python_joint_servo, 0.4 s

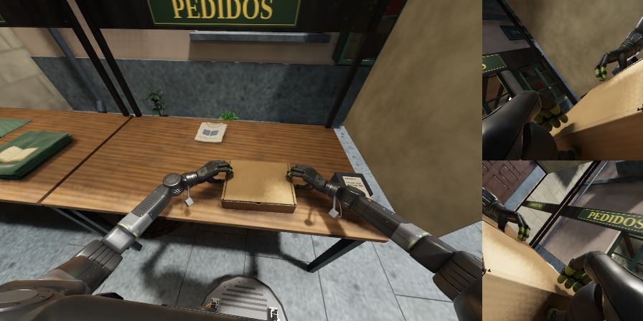R joints 38 46 -62 73 -9 38 62, 524 -162 893, 38 64 -67, 35 57 74, 39, tips 15 20 125, 21 74 126, 4 74 125, -12 74 122, -27 76 110. L joints 19 32 -28 81 124 -38 -91, 515 124 894, 41 -61 -67, -38 56 -74, 40, tips 15 -19 125, 21 -74 126, 4 -74 125, -12 -75 121, -27 -77 109. Torso joints 369. Base. Camera 73 8 1463, 69 8 -72, 11 -99 0
right.servo_j([0.664, 0.807, -1.083, 1.269, -0.161, 0.670, 1.074])
right.gripper.move(0.039)
right.move_thumb(0.015, 0.020, 0.125)
right.move_index(0.021, 0.074, 0.126)
right.move_middle(0.004, 0.074, 0.125)
right.move_ring(-0.012, 0.074, 0.122)
right.move_little(-0.027, 0.076, 0.110)
left.servo_j([0.331, 0.564, -0.486, 1.407, 2.172, -0.668, -1.588])
left.gripper.move(0.040)
left.move_thumb(0.015, -0.019, 0.125)
left.move_index(0.021, -0.074, 0.126)
left.move_middle(0.004, -0.074, 0.125)
left.move_ring(-0.012, -0.075, 0.121)
left.move_little(-0.027, -0.077, 0.109)
torso.move(0.369)
base.move(0.000, 0.000, 0.000)

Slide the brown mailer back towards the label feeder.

right.servo_j([0.659, 0.802, -1.081, 1.270, -0.157, 0.672, 1.071])
right.gripper.move(0.024)
right.move_thumb(0.019, 0.025, 0.124)
right.move_little(-0.028, 0.076, 0.110)
left.servo_j([0.328, 0.555, -0.486, 1.407, 2.176, -0.668, -1.591])
left.gripper.move(0.025)
left.move_thumb(0.021, -0.027, 0.124)
left.move_index(0.021, -0.074, 0.125)
left.move_middle(0.004, -0.074, 0.126)
base.move(-0.002, -0.008, 0.000)
